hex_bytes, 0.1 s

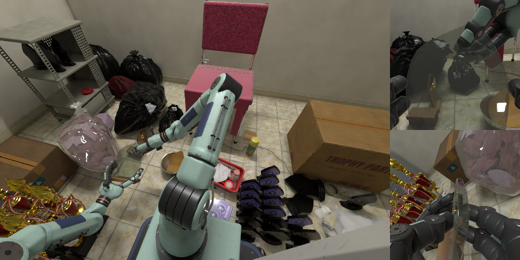R -332 742 510, -89 39 -25, 16 77 62, 4, tips 0 -11 176, 15 16 177, -15 15 178. L -378 794 442, 23 11 97, 97 2 -24, 137, tips 0 84 177, 15 -75 179, -15 -75 178. Camera 1094, 0 74 67, 100 0 0

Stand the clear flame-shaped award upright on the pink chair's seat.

800800800800800800FFF8008008008008008008008008008008008008008008000998008268028007C28008007B6803
